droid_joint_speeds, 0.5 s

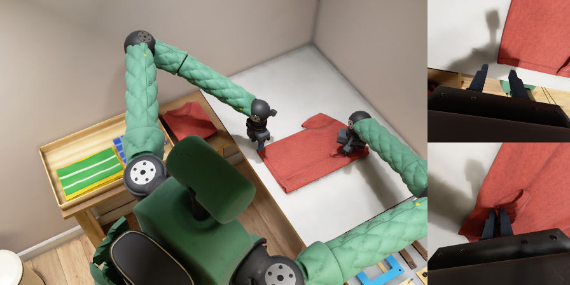R joints 89 26 -111 84 94 -66 -147, 850 -54 20, -3 6 -100, -41 91 7, 8. L joints 101 52 -124 123 -97 64 -131, 618 236 61, -2 -3 -100, -35 -94 4, 44. Torso joints 693. Base. Camera -273 -394 1620, 41 41 -82, 67 -74 -4

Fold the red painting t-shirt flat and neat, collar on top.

[0.00, -0.01, 0.00, 0.00, 0.00, 0.00, 0.01, 0.84, 0.00, 0.00, 0.00, 0.00, 0.00, 0.00, 0.00, 0.60, 0.000, 0.000, 0.000, 0.000]
